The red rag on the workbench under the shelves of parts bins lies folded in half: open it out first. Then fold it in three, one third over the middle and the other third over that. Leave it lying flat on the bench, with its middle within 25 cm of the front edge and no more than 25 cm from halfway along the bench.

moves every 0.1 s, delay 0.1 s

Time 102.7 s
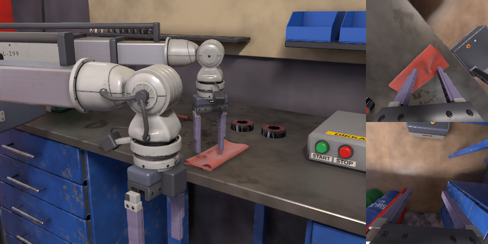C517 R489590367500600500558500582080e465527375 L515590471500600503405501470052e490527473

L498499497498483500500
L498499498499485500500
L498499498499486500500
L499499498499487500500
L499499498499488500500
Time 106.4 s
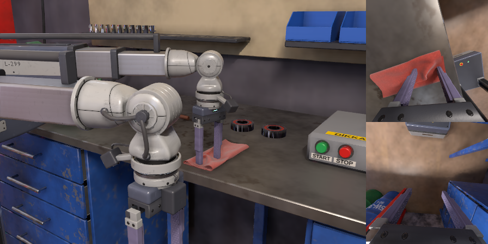C517 R489596367500600500558500582080e465534375 L514596469499600499423499436052e490534474

L496499497
L497499498
hold
L498499499
hold
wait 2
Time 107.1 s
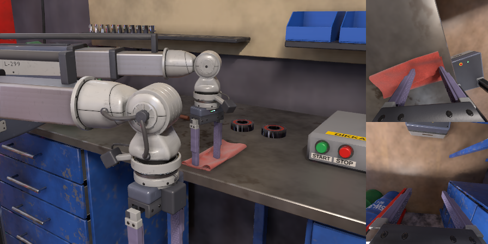C517 R489596367500600500558500582080e465534375 L513596469499600499423499436063e489534473

R499497500 L499496499
R499490500e500491500 L499490499e500491499
R499483500e500484500 L499482499e500484499
R499479500e500480500 L499479500e500480500
R499482500e500483500 L499482500e500483500
R500490500e500491500 L500490500e500491500
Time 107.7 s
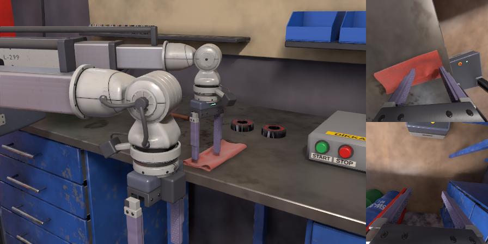C517 R489591367500600500558500582080e465528375 L513591468499600499423499436064e489528473

hold
hold
L499499500
hold
hold
R499497500 L499496500
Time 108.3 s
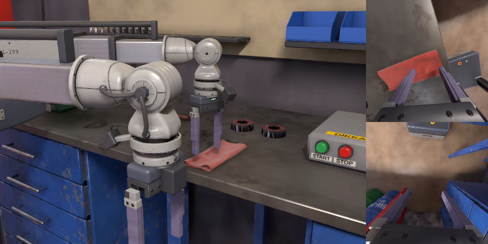C517 R489589367500600500558500582080e465526375 L513589469499600499423499436064e489526473

R499491500e500492500 L499491500e500492500
R499482500e500484500 L499482500e500484500
R499474499e500478500 L499474499e500478500
R499469499e500475500 L499469499e500475500
R499468499e500476500 L499468499e500476500
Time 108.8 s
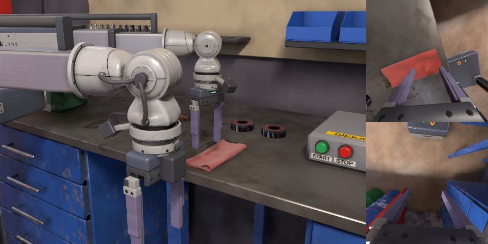C517 R489582367500600500558500582080e465518375 L513582468499600499423499436064e489518473

R499469500e500476500 L500468500e500476500
R499468500e500476500 L500468500e500476500
R499470500e500477500 L499469500e500477500
R499473500e500476500 L499473500e499476500
R499481500e500482500 L499481500e500482500
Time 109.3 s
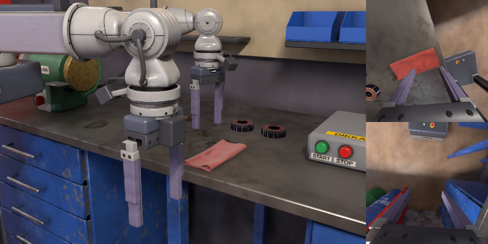C517 R489571367500600500558500582080e465508375 L513571468499600499423499436064e489508473

hold
hold
hold
L494499496500500500516
L488499493
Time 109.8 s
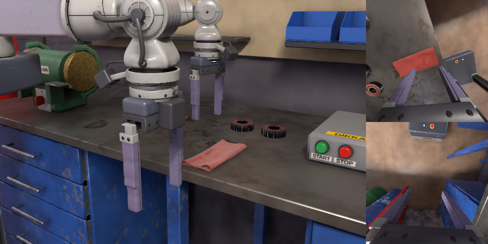C517 R489566367500600500558500582080e465503375 L513566468499600499423499436064e489503473

L483499489
L482499487
L480499485
L478499485
L476499484
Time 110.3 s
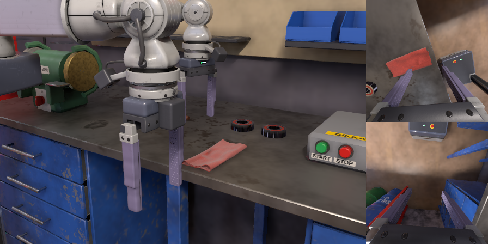C517 R489566367500600500558500582080e465503375 L506566463499600499423499436080e482503469

L476499483
L475499482
L475499482
L475499483
L476499483
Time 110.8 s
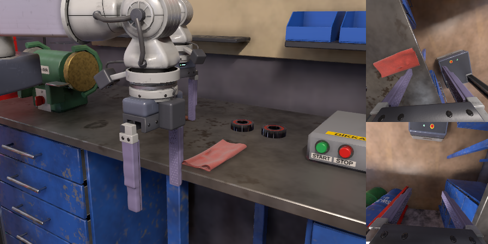C517 R489566367500600500558500582080e465503375 L493566454499600499423499436080e468503461

L478499484
L480499485
L483499487
L486499490
L491499494
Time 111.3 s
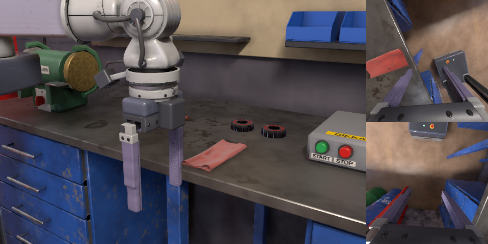C517 R489566367500600500558500582080e465503375 L483566447499600499423499436080e460503457

R500499500
hold
hold
hold
hold
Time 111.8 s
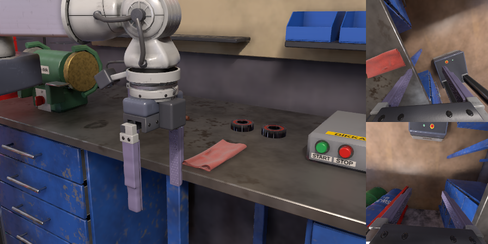C517 R489566367500600500558500582080e465503375 L481566445499600499423499436080e459503455

hold
hold
hold
hold
hold
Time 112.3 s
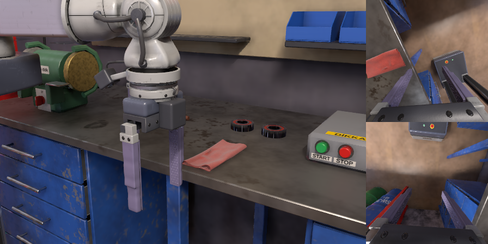C517 R489566367500600500558500582080e465503375 L481566445499600499423499436080e459503456

done
